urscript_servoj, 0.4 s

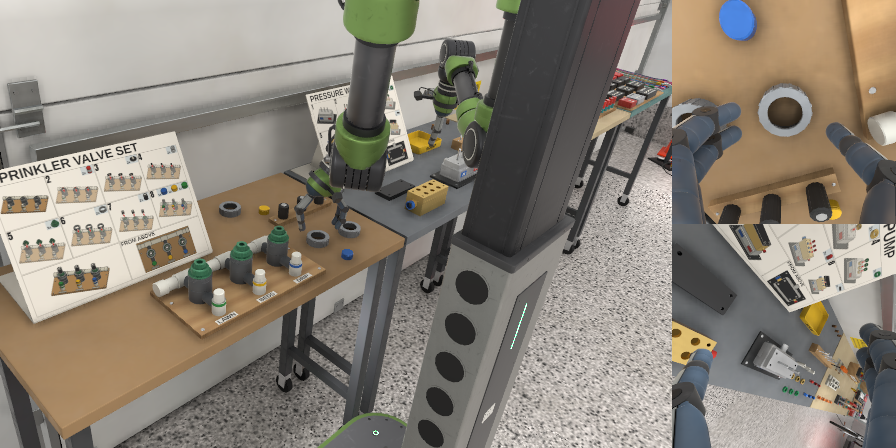R joints 41 -10 125 0 -110 0, 388 -486 259, 53 -46 -71, 53 -47 70, 126, tips 0 -75 146, 12 74 147, -12 74 147. L joints -50 11 70 -36 -98 -65, 391 -53 55, 0 1 -100, 43 90 0, 76, tips 0 47 145, 12 -46 146, -12 -46 147. Torso joints 840. Camera -433 893 792, 55 -67 -50, -73 -67 11
servoj([0.7112, -0.1770, 2.1865, 0.0028, -1.9235, 0.0052]) # right
rq_move(0) # right
set_thumb([0.000, -0.075, 0.146]) # right
set_index([0.012, 0.074, 0.147]) # right
set_middle([-0.012, 0.074, 0.147]) # right
servoj([-0.8788, 0.1869, 1.2237, -0.6326, -1.7183, -1.1373]) # left
rq_move(102) # left
set_thumb([0.000, 0.047, 0.145]) # left
set_index([0.012, -0.046, 0.146]) # left
set_middle([-0.012, -0.046, 0.147]) # left
set_torso([0.840])

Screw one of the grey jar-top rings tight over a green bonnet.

servoj([-0.8749, 0.2078, 1.1232, -0.6283, -1.6517, -1.0932]) # left
rq_move(101) # left
